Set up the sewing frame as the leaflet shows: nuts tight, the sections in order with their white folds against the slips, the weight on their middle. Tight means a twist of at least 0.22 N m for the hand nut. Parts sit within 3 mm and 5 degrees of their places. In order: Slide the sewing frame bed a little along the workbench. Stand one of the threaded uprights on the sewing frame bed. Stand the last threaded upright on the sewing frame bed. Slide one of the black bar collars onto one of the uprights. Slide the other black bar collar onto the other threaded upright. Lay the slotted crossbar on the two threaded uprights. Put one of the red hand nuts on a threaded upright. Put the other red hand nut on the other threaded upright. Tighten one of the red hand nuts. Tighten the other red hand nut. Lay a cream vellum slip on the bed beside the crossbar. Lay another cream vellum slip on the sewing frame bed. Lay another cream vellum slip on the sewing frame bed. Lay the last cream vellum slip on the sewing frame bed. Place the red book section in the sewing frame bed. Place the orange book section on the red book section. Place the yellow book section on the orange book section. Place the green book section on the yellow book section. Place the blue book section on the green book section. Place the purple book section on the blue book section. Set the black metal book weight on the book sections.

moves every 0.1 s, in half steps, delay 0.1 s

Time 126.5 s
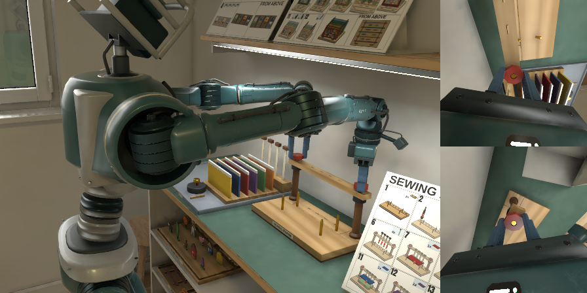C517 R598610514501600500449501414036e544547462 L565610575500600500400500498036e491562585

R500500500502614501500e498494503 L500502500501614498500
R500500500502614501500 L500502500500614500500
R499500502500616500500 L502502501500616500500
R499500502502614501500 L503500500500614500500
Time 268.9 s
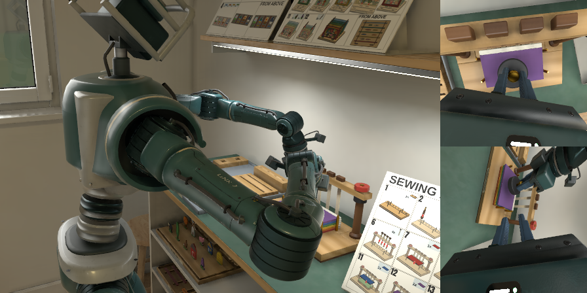C517 R560604494531557576522418553022e524574379 L568624538531595504514500401023e492570582

L502500501
hold
L499494502500500500500
hold
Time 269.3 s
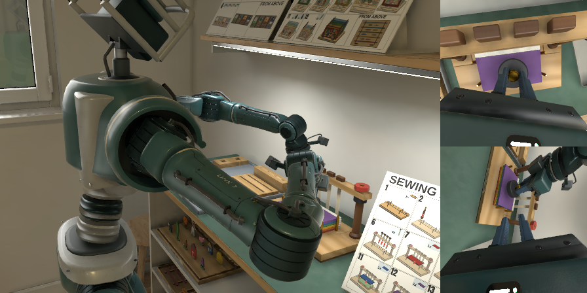C517 R560604494531557576522418553022e524574379 L569626537531595504514499401023e493570581

L502498501502500501500
L500498503503500502500
L501500506505500504500
hold
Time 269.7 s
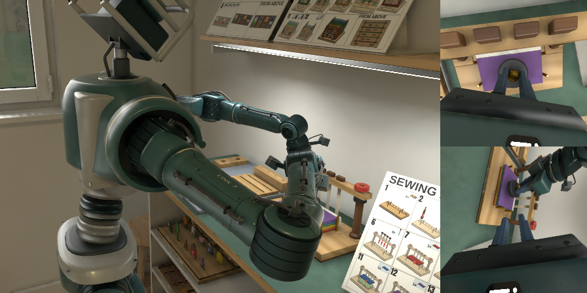C517 R560604494531557576522418553022e524574379 L569626538530595505514501401023e493570580

L500498503502500501500
L500498500
L500500500
L500504500
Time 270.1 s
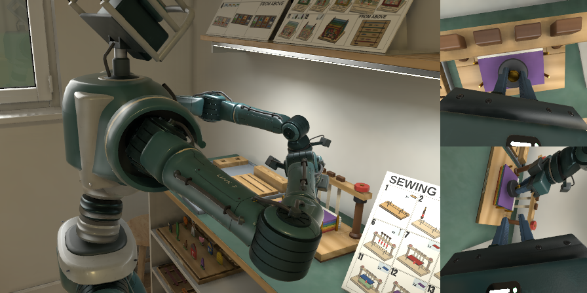C517 R560604494531557576522418553022e524574379 L570627538529596507514503401023e494570579

L500506500
L498508499
L498506499
L498504499
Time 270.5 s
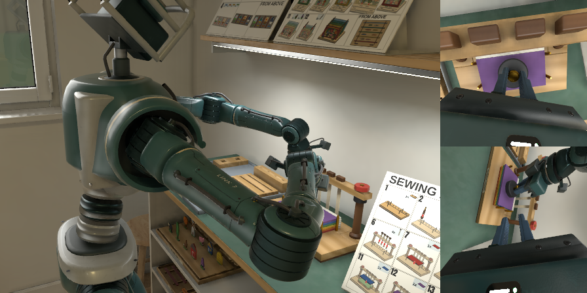C517 R560604494531557576522418553022e524574379 L570629538529596507514503401023e494571579

L498500499
hold
hold
L498504499499500502521
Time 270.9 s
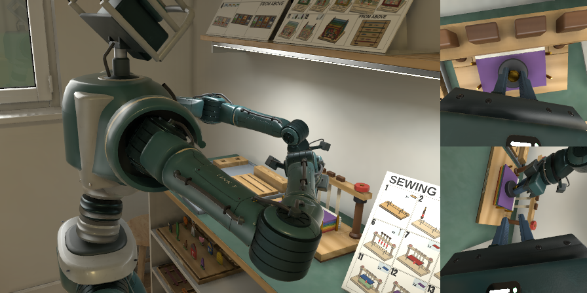C517 R560604494531557576522418553022e524574379 L570629538529595507514503401023e494572579

hold
L499502502
hold
hold
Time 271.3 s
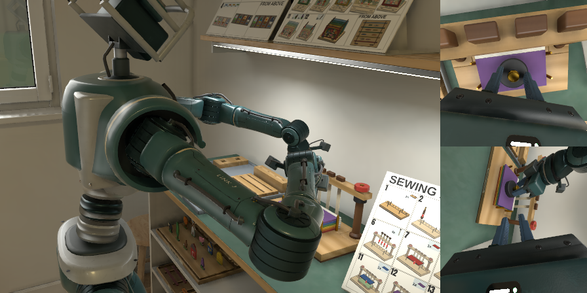C517 R560604494531557576522418553022e524574379 L570630538528596507514503401044e494572579

hold
R500500500500500500540 L498494499
R500500500500500500540 L496484499
R500500500500500500540 L488470499
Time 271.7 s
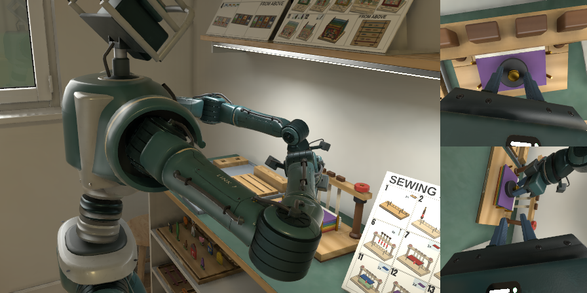C517 R560604494531557576522418553033e524574379 L569629538528596507514503401044e494572579

R500500500500500500540 L482458497
R500500500500500500540 L469452494500500500540
R500500500500500500540 L453454489500500500540e484476528
R500500500500500500540 L440462490500500500540e482478531
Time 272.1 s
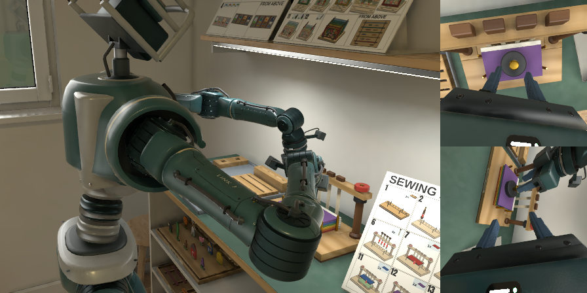C517 R560604494531557576522418553069e524574379 L564620537529596507514503401053e492568582

R500500500500500500537 L434470488500500500540e479486532
L440480490499500502540e485488524
L459486494499500502535e488494516
L477494498e494496508
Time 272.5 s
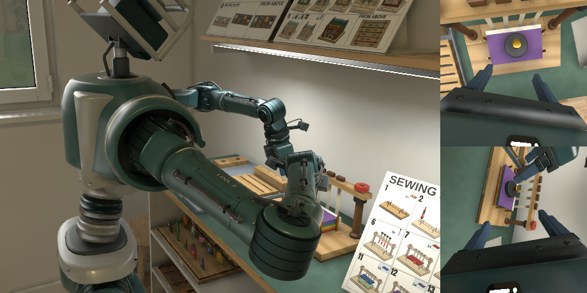C517 R560604494531557576522418553105e524574379 L551614534529595506514502401089e488564589

L491498498e499498502
hold
hold
L500500500
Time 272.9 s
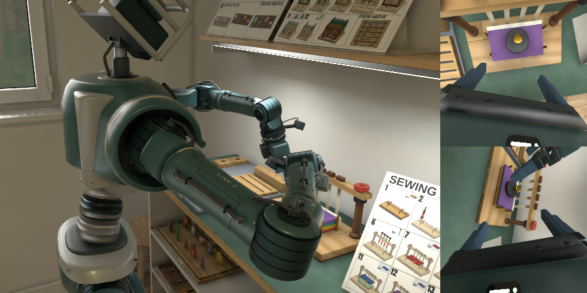C517 R560604494531557576522418553110e524574379 L549613534529596506514502401110e487564590

hold
hold
hold
hold
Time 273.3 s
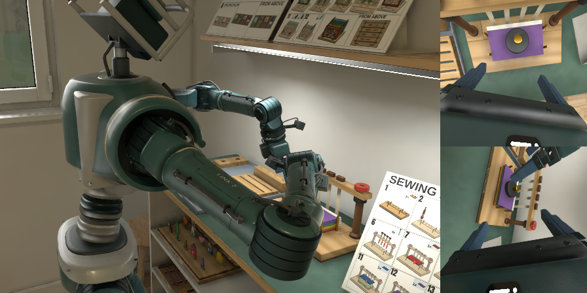C517 R560604494531557576522418553110e524574379 L549613534529596506514502401110e487564590

hold
hold
hold
hold
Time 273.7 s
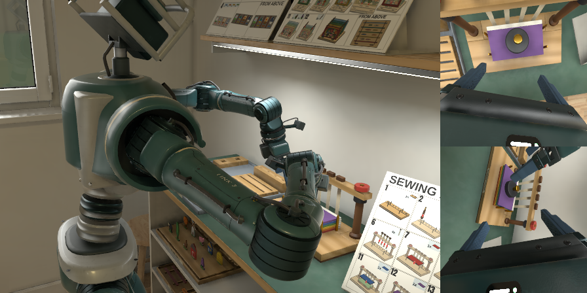C517 R560604494531557576522418553110e524574379 L549613534529596506514502401110e487564590

done
